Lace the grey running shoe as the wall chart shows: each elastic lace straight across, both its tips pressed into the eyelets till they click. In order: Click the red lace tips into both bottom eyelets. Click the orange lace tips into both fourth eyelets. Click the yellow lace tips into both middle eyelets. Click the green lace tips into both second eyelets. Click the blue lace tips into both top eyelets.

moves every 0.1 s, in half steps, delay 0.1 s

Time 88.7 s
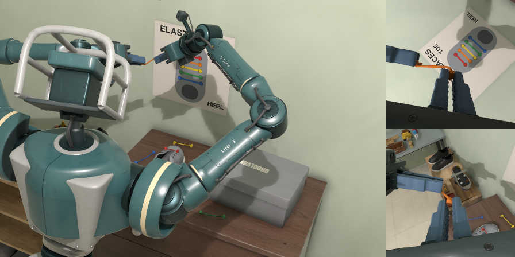C533 R483664601438562548562501579008e553655514 L472671606577530556437552558008e356666586

R489488503490502485500 L512508493547538508500
R489488503489500487500 L514508495547538508500
R489492503489500487500 L514506493545538510500
R487494503489502487500 L514504495543536509500
R489496503491502487500 L512500495537530508500
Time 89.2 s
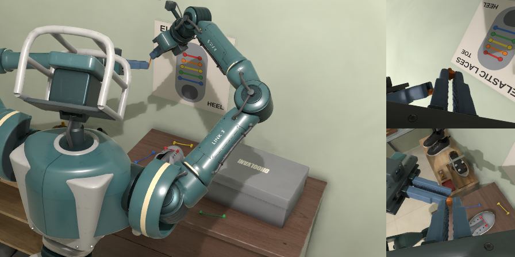C533 R480662602448575541563501578008e544648519 L475672604592517536461516591008e351672584

R491496502494500490500 L512502495529524508500
R496498501495500495500 L509502498517514507500
L504502499507508504504
R500496500 L502502501
L501500502500500500512
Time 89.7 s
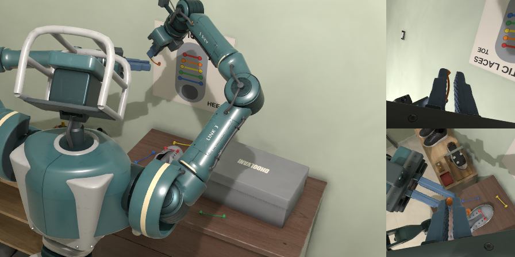C533 R478662602451578538563501578008e540646521 L477673604595515527473500596012e350670583

L500498500
L498500499
L492500498
L488502497
L483504495
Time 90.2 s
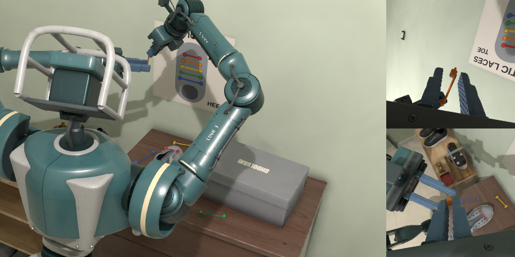C533 R478662602451578538563501578008e540646521 L476673604595515527472500596024e349670583

L481504495498500499500
L479504494490498497500
L479504492481494495500
L482506491460488487500
L486508492441482480500e490522499
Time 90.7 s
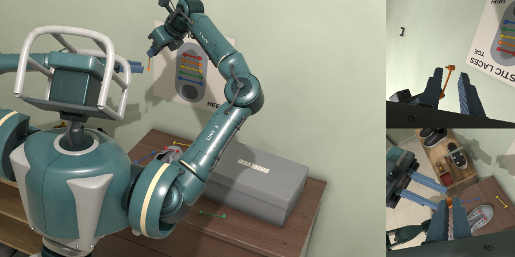C533 R478662602451578538563501578008e540646521 L470674602594515529468516594024e344674580

L487508493424476474500e495522503
L489506493415474469500
L493506494410472466500
L497504495406472463500
L501502496407472459500
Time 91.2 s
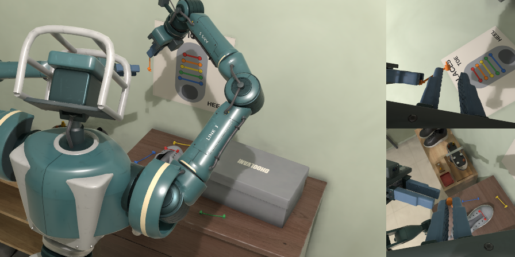C533 R478662602451578538563501578008e540646521 L468675600590515540466582546024e345680582

L501500496408472457500e519510515
L502500494410472455500
L502500494411472452500
L503500497414470450500
L503500497414470448500e531508523
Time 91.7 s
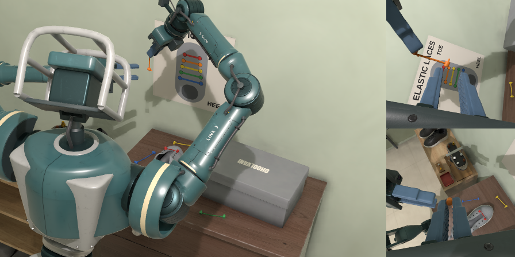C533 R478662602451578538563501578008e540646521 L469675598585515551505593464024e351684588

L503500497415472446500
R500500500 L503500497417472445500
L503500497420472444500
L503500497426472445500e537514524
L502500499436476452500
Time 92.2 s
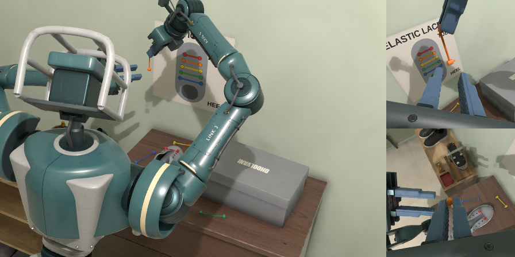C533 R478662602451578538563501578008e540646521 L469675598578515560554533422024e360687594

L502500499452482462500
L502500499469488475500
L501500498483494487500
hold
hold
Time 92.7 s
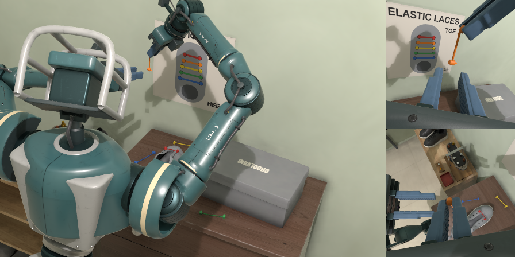C533 R478662602451578538563501578008e540646521 L470675597575516564565500424024e365689596

hold
hold
hold
hold
hold
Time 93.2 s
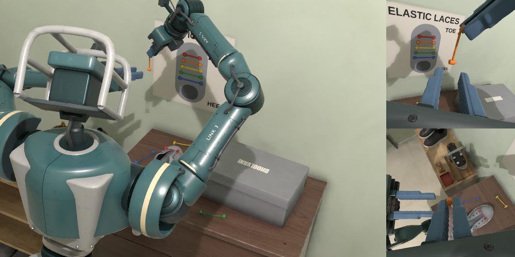C533 R478662602451578538563501578008e540646521 L470675597575516564564500424024e365689596

hold
hold
hold
hold
hold
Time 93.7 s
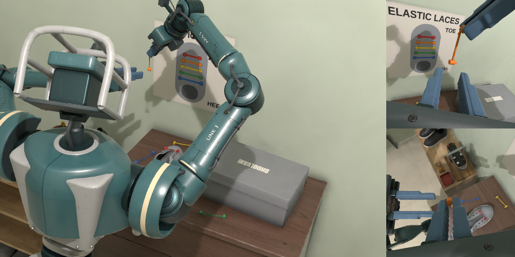C533 R478662602451578538563501578008e540646521 L470675597575516564564500424024e365689596

hold
hold
hold
hold
L499500502500502500500
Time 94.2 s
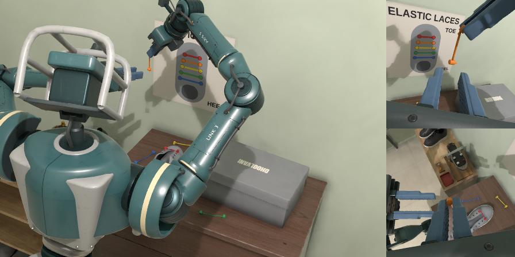C533 R478662602451578538563501578008e540646521 L470675597575516564564500424024e365689596

L499500502500508500500
L497500505500518500500
L495500509500528500500
L494502513500542500500
L494500513500552500500
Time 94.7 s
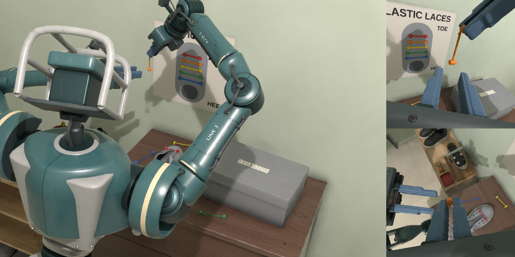C533 R478662602451578538563501578008e540646521 L469675599587517547548501412024e354693590

L492496514498550499500
L494494515499544498500
L496496514501542498500e491520494
L500500515500542500500e514540510
L500500515500546500500e534548521
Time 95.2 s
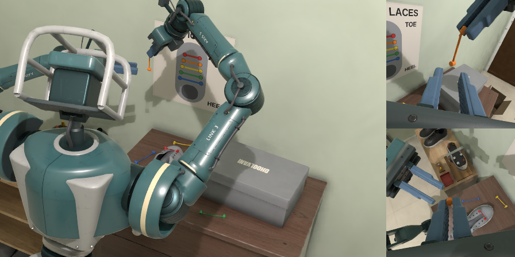C533 R478662602451578538563501578008e540646521 L467674604598517509509499400024e347698586

L503500513501550498500e552548530
Re495500497 L503500513501554498500
L503498511502550499500
L504496509502542499500
L502500507500530500500
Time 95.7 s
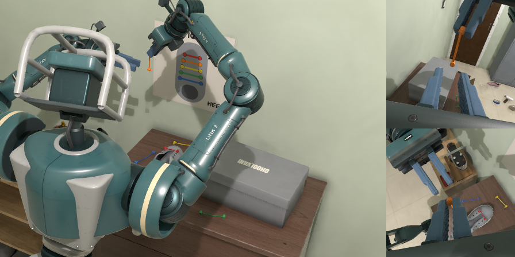C533 R478662602451578538563501578008e540646520 L468674607593516466466500406024e362707594

L501500504500518500500
L501500502500508500500
hold
hold
hold
hold
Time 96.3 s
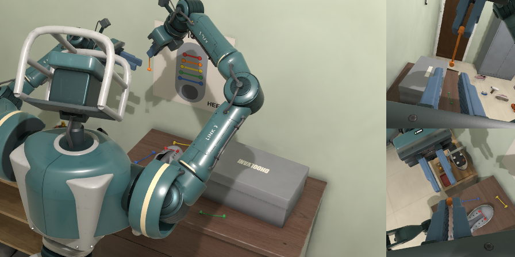C533 R478662602451578538563501578008e540646520 L468674608590515458458500409024e367707596

L501500498500504500503
L502502499500508500500
L509502498500516500497
L513504497500526500500
L517506498500536500500
L519506499500542500500
